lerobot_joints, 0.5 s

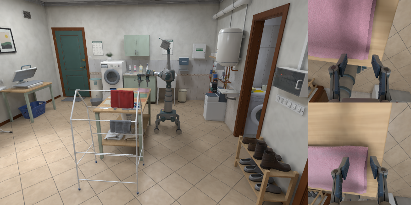R joints 84 27 -80 73 -95 87 44, 600 -133 884, 0 14 -99, 1 -99 -14, 49. L joints 106 -9 -112 79 -72 76 84, 432 -125 887, -2 11 -99, 2 -99 -11, 56. Torso joints 320. Base. Camera 45 3288 1711, 7 -94 -32, -100 -7 0
{"right_j1.pos": 83.5, "right_j2.pos": 27.0, "right_j3.pos": -80.1, "right_j4.pos": 72.8, "right_j5.pos": -94.6, "right_j6.pos": 86.7, "right_j7.pos": 44.3, "right_grip.pos": 51, "left_j1.pos": 106.1, "left_j2.pos": -9.3, "left_j3.pos": -111.8, "left_j4.pos": 78.7, "left_j5.pos": -72.3, "left_j6.pos": 75.7, "left_j7.pos": 83.8, "left_grip.pos": 59, "t1.pos": 320.4, "forward.pos": 0.0, "left.pos": 0.0, "turn_left.pos": 0.0}

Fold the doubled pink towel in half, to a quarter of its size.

{"right_j1.pos": 83.3, "right_j2.pos": 26.7, "right_j3.pos": -80.2, "right_j4.pos": 72.6, "right_j5.pos": -94.9, "right_j6.pos": 86.3, "right_j7.pos": 44.4, "right_grip.pos": 51, "left_j1.pos": 105.5, "left_j2.pos": -11.5, "left_j3.pos": -112.3, "left_j4.pos": 75.8, "left_j5.pos": -72.2, "left_j6.pos": 76.9, "left_j7.pos": 83.2, "left_grip.pos": 59, "t1.pos": 320.5, "forward.pos": -0.1, "left.pos": 0.0, "turn_left.pos": 0.0}
